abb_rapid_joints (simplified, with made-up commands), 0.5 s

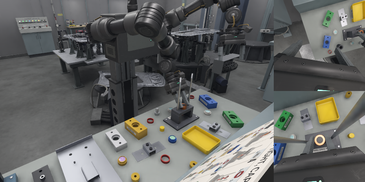R joints 103 -5 -128 113 -68 -35 30, 534 -75 97, 61 -2 -79, -3 -100 0, 35. L joints 128 35 -126 104 -57 17 -51, 574 243 281, 22 -13 -97, -50 -87 0, 110. Torso joints 813. Base. Camera 953 -681 528, -71 54 -45, 61 79 -2
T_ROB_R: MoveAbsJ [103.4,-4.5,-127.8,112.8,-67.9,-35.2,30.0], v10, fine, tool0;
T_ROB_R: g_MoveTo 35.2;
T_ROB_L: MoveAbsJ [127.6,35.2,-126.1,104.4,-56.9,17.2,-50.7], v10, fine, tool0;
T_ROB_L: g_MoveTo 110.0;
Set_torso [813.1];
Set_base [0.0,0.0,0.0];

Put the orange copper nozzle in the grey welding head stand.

T_ROB_R: MoveAbsJ [103.0,-4.5,-128.0,112.7,-67.8,-35.7,30.1], v10, fine, tool0;
T_ROB_R: g_MoveTo 49.2;
